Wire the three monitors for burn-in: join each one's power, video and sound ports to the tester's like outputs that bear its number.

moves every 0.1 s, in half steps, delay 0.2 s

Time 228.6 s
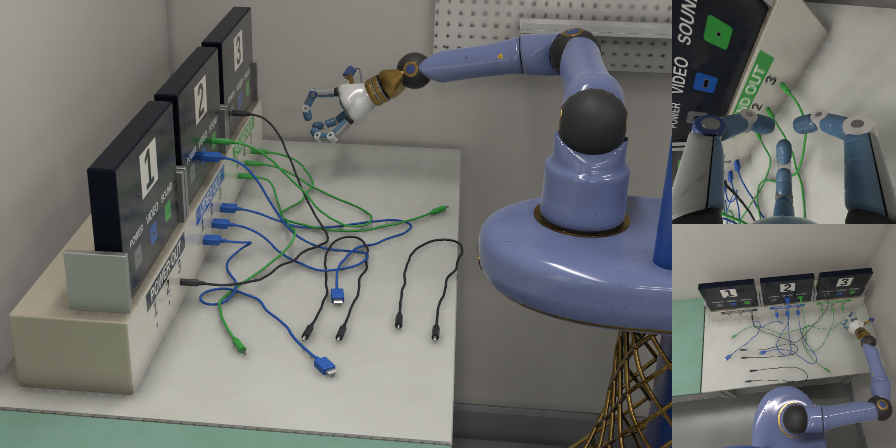C526 R487691764415552509552585495024t500480632i517510633m483510632e613641728

hold
hold
hold
hold
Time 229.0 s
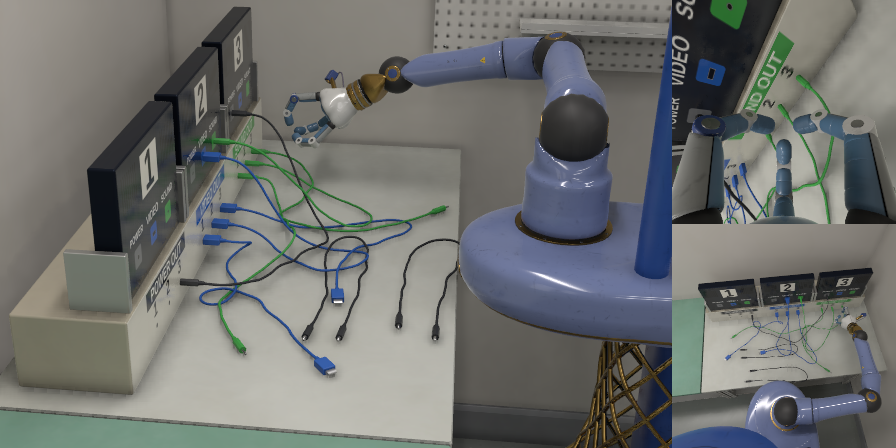C526 R481691759415552509552585495024t500480632i517510633m483510632e609641725

hold
hold
R508500492495504495500
R518500483490510492500
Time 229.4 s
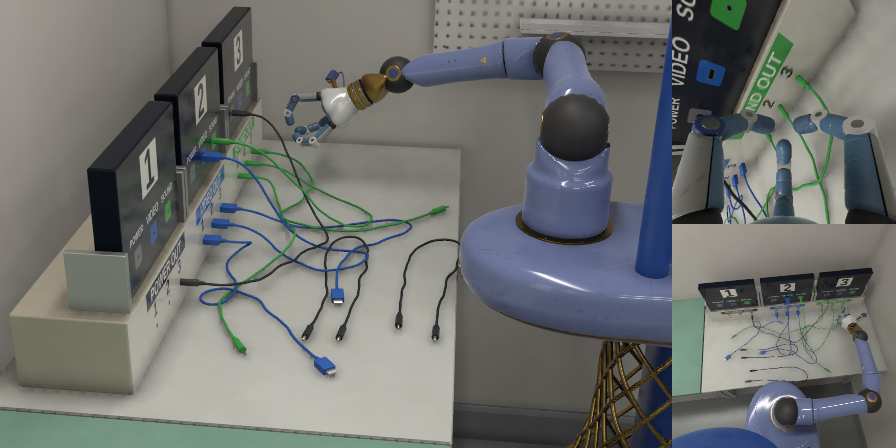C526 R481691759415552509552585495024t500480632i517510633m483510632e609641725

R528500472484516487500
R535502467482520484500
R538502464479524483500
R539500466479526481500
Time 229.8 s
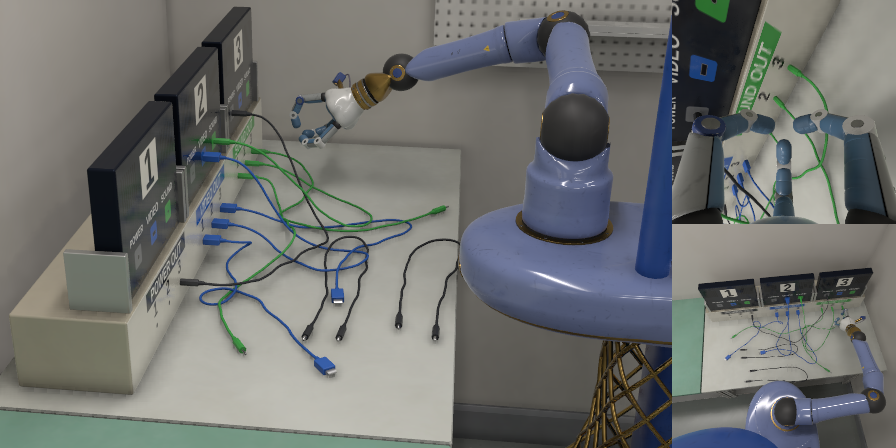C526 R486691754421560512557580481024t500480632i517510633m483510632e608624722

R537502466481526480500
R539504466481526482500
R539504466484528483500
R539502466484530483500
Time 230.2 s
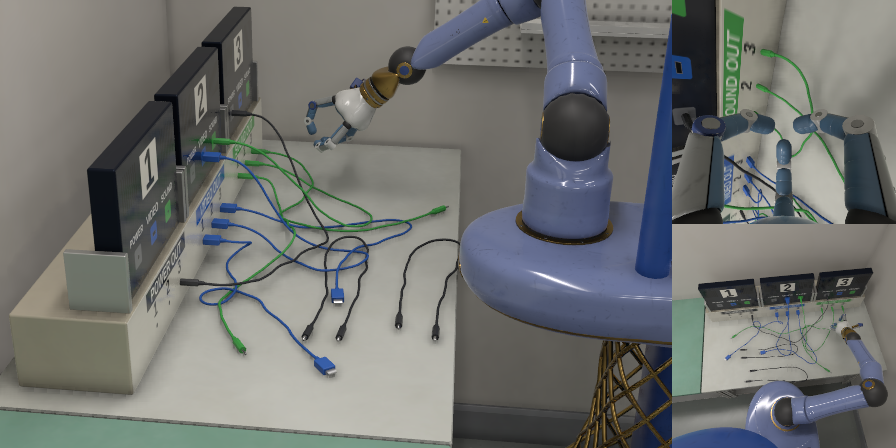C526 R494692748430570516560570461024t500480632i517510633m483510632e603606715

R536500464485530483500
R536502464485530483500
R536502464487530483500
R536504464487532483500
